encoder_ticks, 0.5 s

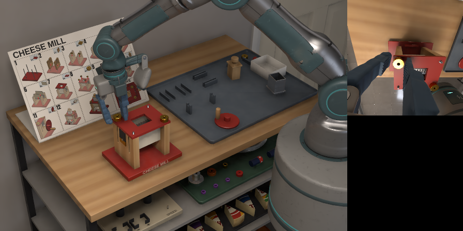R joints -45 43 85 -4 57 -122, 469 419 154, -2 -10 -99, -18 -98 10, 34. Torso joints 269. Base. Camera -759 1073 1165, 67 -46 -59, -56 -83 1
1537,2539,3017,2006,2692,656,34,269,0,0,2048

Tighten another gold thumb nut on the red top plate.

1529,2537,3020,1979,2675,450,34,269,0,0,2048
